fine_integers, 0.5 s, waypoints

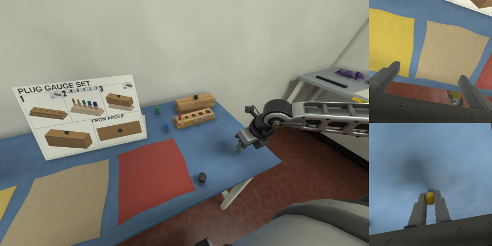R 322 -350 925, 21 0 -98, 0 -100 0, 15. L 396 404 1088, 0 0 -100, 0 -100 0, 110. Base. Head -20 43. Camera 118 -28 1337, 69 -25 -68, -34 -94 0
32245,-35041,92539,-31217,-56,-3368,1489,39624,40410,108840,-31415,-20,-5,11000,0,0,0,-3491,7489

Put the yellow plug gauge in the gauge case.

34593,-33916,99454,-31252,-183,-3495,0,39617,40420,108843,-31419,-13,-6,11000,-2,3,1,-3462,7472
